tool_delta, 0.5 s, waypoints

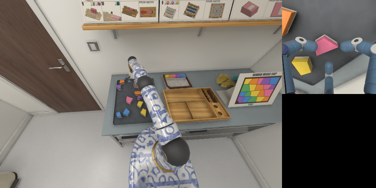R -69 690 671, 0 100 0, -29 0 96, 48, tips 0 -32 132, 28 16 133, -28 16 133. Base. Camera 744, 0 79 61, 100 0 0

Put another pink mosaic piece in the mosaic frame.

R501498512500500500504t500498501i502501502m499501502 B500500500
